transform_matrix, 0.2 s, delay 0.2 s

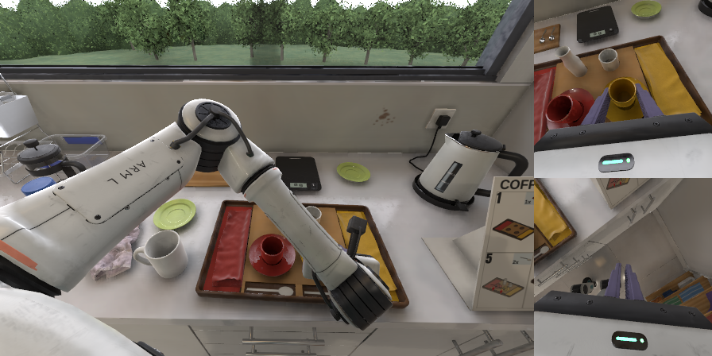R 326 -302 148, 14 -5 -99, -31 -95 0, 10. L 482 34 52, 68 21 -70, 29 -96 0, 57. Base. Head 26 39. Camera 147 37 525, 70 34 -63, 44 -90 0
right matrix: 0.941 -0.308 0.141 0.326 -0.304 -0.951 -0.046 -0.302 0.148 0.001 -0.989 0.148; gripper: 0.010
left matrix: 0.669 0.292 0.683 0.482 0.205 -0.956 0.208 0.034 0.714 0.001 -0.700 0.052; gripper: 0.057
base: 0.000 0.000 0.000
head: 0.451 0.680

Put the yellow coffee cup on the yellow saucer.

left matrix: 0.669 0.292 0.683 0.482 0.205 -0.956 0.208 0.034 0.714 0.001 -0.700 0.048; gripper: 0.052
